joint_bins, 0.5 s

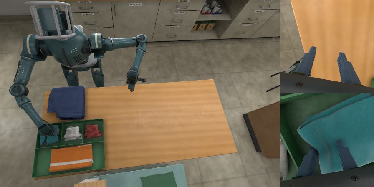R joints 81 17 -104 50 -92 75 -145, 595 -187 33, 0 -13 -99, 1 -99 13, 40. L joints 97 100 -98 121 -91 90 -88, 307 447 176, 1 0 -100, 94 -34 1, 44. Torso joints 414. Base. Camera 827 361 1323, -37 12 -92, 11 99 8

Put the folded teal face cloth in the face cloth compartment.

128 131 131 133 130 125 129 92 128 128 128 128 128 128 128 102 128 128 128 128
